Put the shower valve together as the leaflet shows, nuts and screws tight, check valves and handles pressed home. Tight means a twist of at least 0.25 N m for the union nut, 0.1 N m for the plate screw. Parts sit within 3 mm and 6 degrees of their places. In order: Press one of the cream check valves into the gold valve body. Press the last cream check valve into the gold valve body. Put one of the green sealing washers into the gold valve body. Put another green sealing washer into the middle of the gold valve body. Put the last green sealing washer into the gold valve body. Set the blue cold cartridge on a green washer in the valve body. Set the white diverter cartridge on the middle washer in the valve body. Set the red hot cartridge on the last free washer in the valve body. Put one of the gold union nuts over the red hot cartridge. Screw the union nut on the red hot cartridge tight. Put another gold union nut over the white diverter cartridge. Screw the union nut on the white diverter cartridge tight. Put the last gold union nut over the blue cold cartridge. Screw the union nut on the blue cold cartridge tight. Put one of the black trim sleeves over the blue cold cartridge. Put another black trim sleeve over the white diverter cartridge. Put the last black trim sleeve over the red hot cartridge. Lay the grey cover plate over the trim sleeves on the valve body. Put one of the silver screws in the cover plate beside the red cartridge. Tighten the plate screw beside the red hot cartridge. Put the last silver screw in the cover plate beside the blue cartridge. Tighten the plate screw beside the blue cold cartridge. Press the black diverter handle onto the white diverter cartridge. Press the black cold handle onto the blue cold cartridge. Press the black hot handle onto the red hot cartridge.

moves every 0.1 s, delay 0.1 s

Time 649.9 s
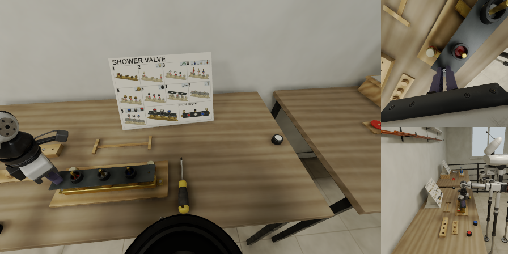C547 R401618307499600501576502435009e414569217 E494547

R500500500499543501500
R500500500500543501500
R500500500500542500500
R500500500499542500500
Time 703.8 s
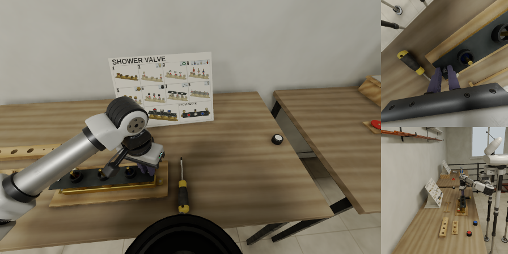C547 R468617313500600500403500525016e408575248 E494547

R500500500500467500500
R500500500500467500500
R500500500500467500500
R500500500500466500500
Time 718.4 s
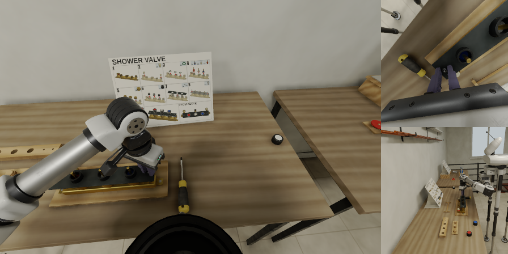C547 R468617313500600501408500540016e408578248 E494547

R500500500500483500500
R500500500500473500500
R500500500500468500500
R500500500500467500500
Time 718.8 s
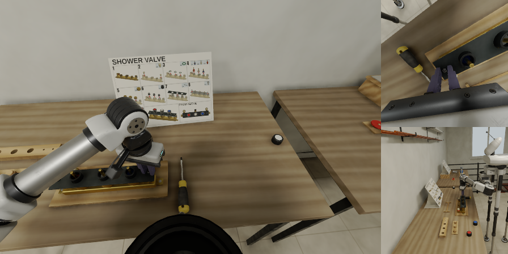C547 R468617313500600501401500515016e408576248 E494547

R500500500500467500500
R499500500500467500500
R500500500500466500500
R500500500500466500500
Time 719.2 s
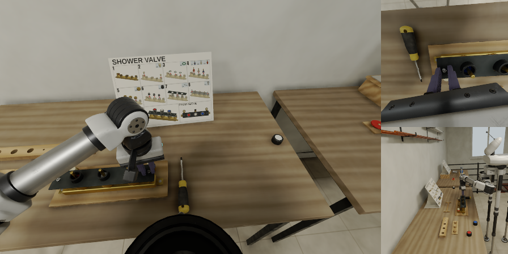C547 R468617313499600500403499475016e408572247 E494547

R500500500500467500500
R500500500500467500500
R500500500500467500500
R500500500500467500500
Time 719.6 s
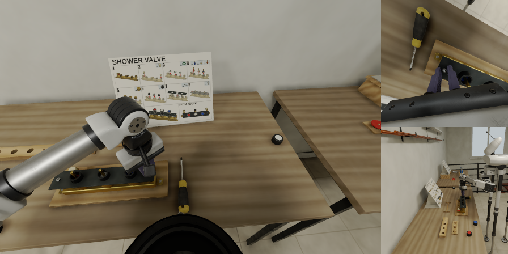C547 R468617313499600500429499429016e409567246 E494547

R500500500501467500500
R500500500500467500500
R500500499500467500500
R500500500500467500500
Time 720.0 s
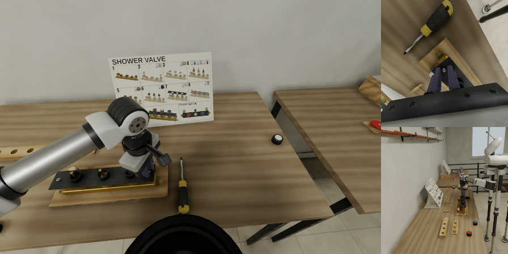C547 R468617313499600500468499405016e409563245 E494547

R500500499500467500500
R500499500500471500500
R500499500500483500500
hold
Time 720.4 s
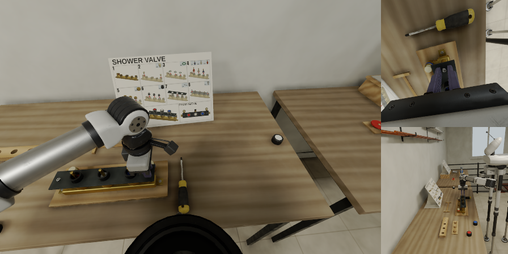C547 R468617313499600499507499400016e410558244 E494547

hold
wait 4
R500500500500500500484
hold
hold
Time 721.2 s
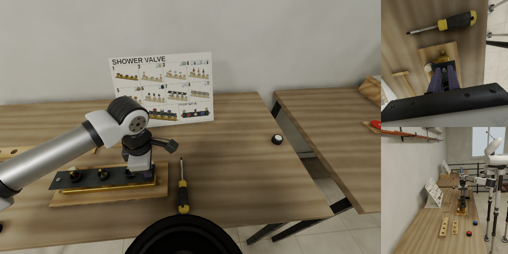C547 R468617313499600499512499401016e410558244 E494547

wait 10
R500500500
hold
hold
hold
hold
hold
hold
hold
hold
hold
R500500500500506500500
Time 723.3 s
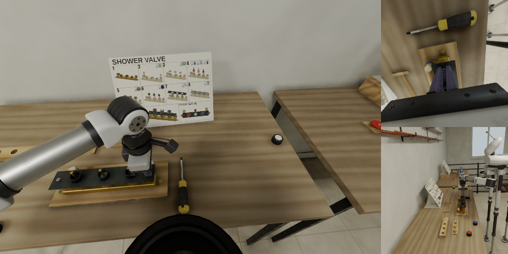C547 R468617313499600499512499401009e410558244 E494547

R500500500500520500500
R500501500500533500500
R500501500500539500500
R500500500500540500500
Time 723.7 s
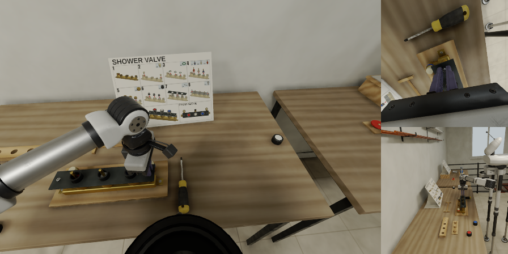C547 R468617313499600500488499401009e410560245 E494547

R500500500500540500500
R500500500500540500500
R500500500500540500500
R500500500500540500500
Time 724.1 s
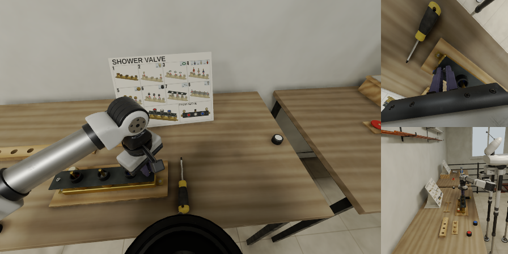C547 R468617313499600500442500418009e409566246 E494547

R500500500500540500500
R500500500500540500500
R500500500499540500500
R500500500499540500500
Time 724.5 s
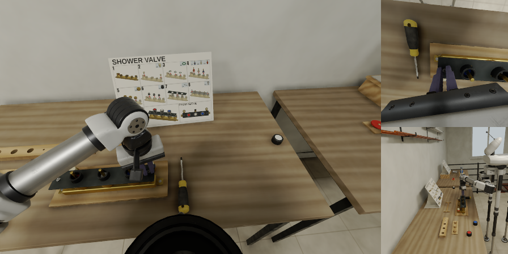C547 R468617313499600501408500461009e408572247 E494547

R500500500500540500500
R500500500500540500500
R500500500500534500500
R500500500500520500500
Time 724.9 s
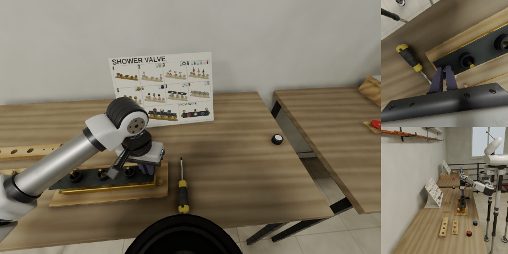C547 R468617313500600501403500523009e408577248 E494547

hold
hold
R500500500500500500514
R500500500500500500507
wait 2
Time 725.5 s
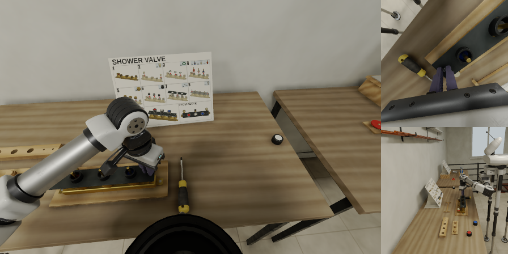C547 R468617313500600501408500540009e408578249 E494547

hold
hold
hold
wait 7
R500500500500495500500
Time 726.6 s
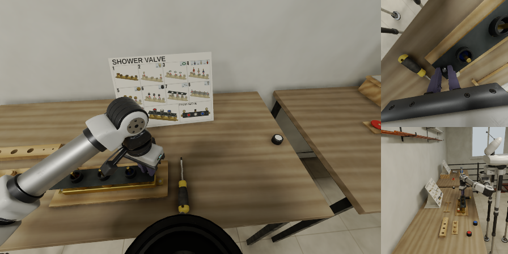C547 R468617313500600501408500540016e408578249 E494547

R500500500500483500500
R500500500500473500500
R500500500500468500500
R500500500500467500500
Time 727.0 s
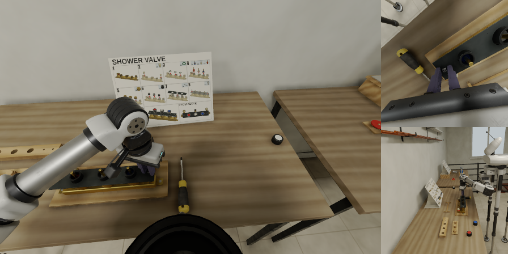C547 R468617313500600501402500521016e408577248 E494547

R500500500500466500500
R500500500500467500500
R499500500500467500500
R500500500500467500500
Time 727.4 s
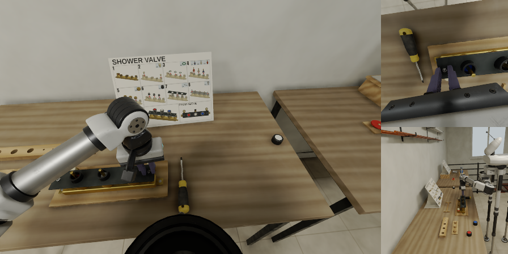C547 R468617313499600500403499474016e408572247 E494547

R500500500500471500500
R500500499500483500500
hold
hold
